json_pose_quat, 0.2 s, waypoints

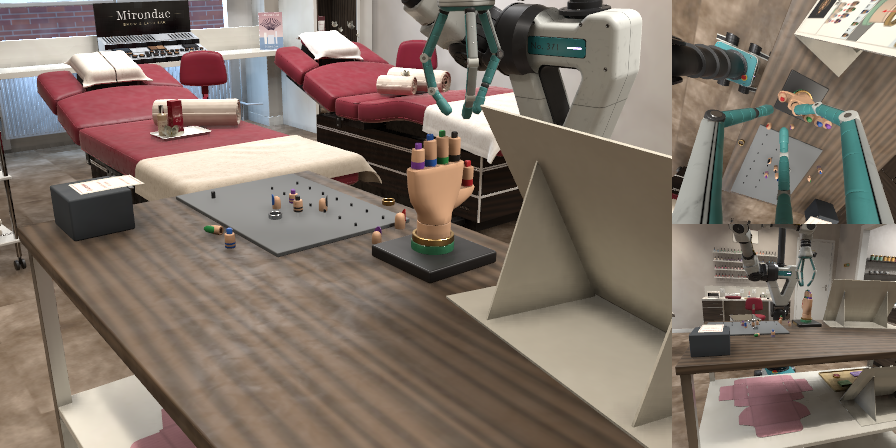R 368 36 1091, -1 2 -100, 99 -14 -1, 36, tips 0 -25 200, 21 12 199, -21 12 200. Base. Camera 1196 757 1285, -59 -74 -33, -78 63 -2
{"arm": {"position": [0.368, 0.036, 1.091], "rotation": [0.010, -0.755, -0.656, -0.003], "gripper": 0.036, "thumb": [0.000, -0.025, 0.200], "index": [0.021, 0.012, 0.199], "middle": [-0.021, 0.012, 0.200]}, "base": [0.000, 0.000, 0.000]}

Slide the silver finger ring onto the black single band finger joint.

{"arm": {"position": [0.405, -0.046, 1.071], "rotation": [0.005, -0.774, -0.633, 0.000], "gripper": 0.037, "thumb": [0.000, -0.024, 0.200], "index": [0.022, 0.012, 0.199]}}
